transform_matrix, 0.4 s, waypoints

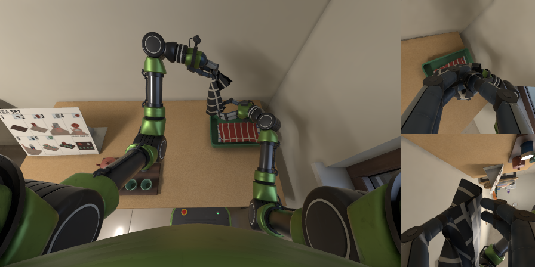R 575 -84 1048, 27 91 -33, -96 28 0, 36, tips 0 -26 144, 12 27 146, -12 27 146. L 619 -40 1222, 25 -67 -70, -45 -72 53, 0, tips 0 4 144, 12 -5 148, -12 -5 147. Base. Camera 100 1 1655, 48 1 -88, 2 -100 0
right matrix: -0.092 -0.960 0.266 0.575 -0.312 0.281 0.907 -0.084 -0.946 0.001 -0.325 1.048; gripper: 0.036; thumb: 0.000 -0.026 0.144; index: 0.012 0.027 0.146; middle: -0.012 0.027 0.146
left matrix: 0.854 -0.453 0.255 0.619 -0.181 -0.719 -0.671 -0.040 0.487 0.528 -0.696 1.222; gripper: 0.000; thumb: 0.000 0.004 0.144; index: 0.012 -0.005 0.148; middle: -0.012 -0.005 0.147
base: 0.000 0.000 0.000

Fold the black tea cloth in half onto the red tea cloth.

right matrix: -0.092 -0.960 0.266 0.573 -0.312 0.281 0.908 -0.083 -0.946 0.001 -0.325 1.048; gripper: 0.018; thumb: 0.000 -0.015 0.145; index: 0.012 0.014 0.147; middle: -0.012 0.014 0.147
left matrix: 0.854 -0.453 0.254 0.619 -0.181 -0.718 -0.672 -0.041 0.487 0.528 -0.696 1.222; thumb: 0.000 -0.024 0.126; index: 0.012 0.023 0.132; middle: -0.012 0.019 0.133
